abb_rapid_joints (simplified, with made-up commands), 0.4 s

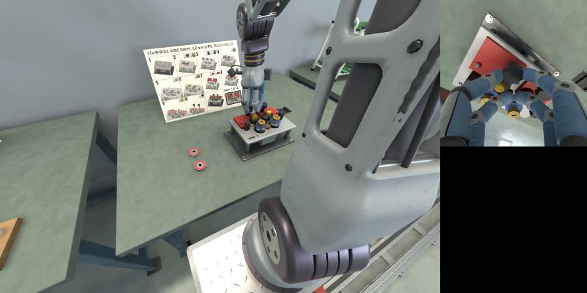R joints 17 9 117 -9 60 39, 700 -151 134, -12 -11 -99, 64 -77 1, 23, tips 18 -20 147, 18 19 147, -18 7 143, -18 -8 143. Torso joints 292. Base. Head -24 48. Camera 316 158 443, 61 -27 -74, -41 -91 0
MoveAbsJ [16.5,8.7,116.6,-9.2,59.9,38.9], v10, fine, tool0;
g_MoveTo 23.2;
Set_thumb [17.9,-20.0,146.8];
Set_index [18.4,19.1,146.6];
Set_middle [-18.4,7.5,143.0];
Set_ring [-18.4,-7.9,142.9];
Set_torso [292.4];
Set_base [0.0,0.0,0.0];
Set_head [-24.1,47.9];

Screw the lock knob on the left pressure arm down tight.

MoveAbsJ [19.4,10.1,114.9,-0.3,63.9,87.8], v100, fine, tool0;
g_MoveTo 8.3;
Set_thumb [18.8,-13.5,144.4];
Set_index [18.4,11.7,144.1];
Set_middle [-18.4,11.6,144.2];
Set_ring [-18.4,-11.6,143.8];
Set_head [-24.2,47.9];
